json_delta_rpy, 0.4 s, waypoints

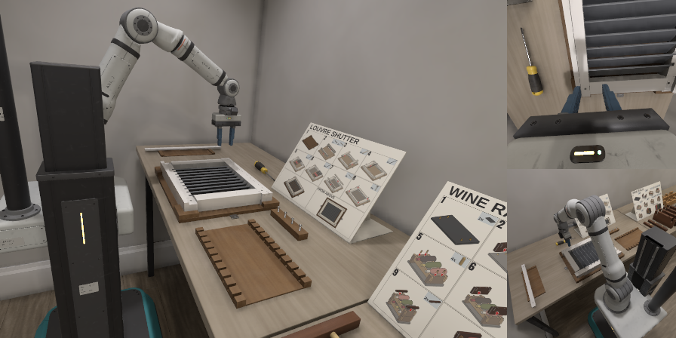R 128 -515 143, 0 -1 -100, -2 100 -1, 40. Base. Camera -984 -58 445, 83 -45 -32, -45 -89 9

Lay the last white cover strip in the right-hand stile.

{"arm": {"position": {"x": 123.9, "y": 48.0, "z": -0.3}, "rotation": {"roll": 0.1, "pitch": 0.1, "yaw": 26.7}}}
